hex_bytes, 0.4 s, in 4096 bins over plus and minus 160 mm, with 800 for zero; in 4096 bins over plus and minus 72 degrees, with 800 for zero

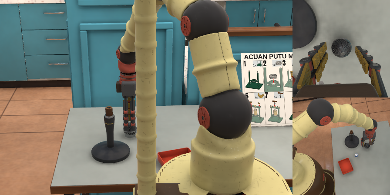R -66 792 1529, 0 100 0, -1 0 100, 68. Camera 855, 0 41 91, 100 0 0

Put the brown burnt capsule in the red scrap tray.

80A804560800800800AAD
